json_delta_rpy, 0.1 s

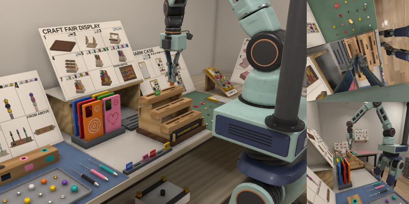R 488 -135 218, 0 0 -100, -100 0 0, 3. Base. Camera -320 854 575, 64 -69 -34, -73 -68 0

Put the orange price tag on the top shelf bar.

{"arm": {"position": {"x": -0.1, "y": 0.5, "z": -4.3}, "grip": 0.00}}
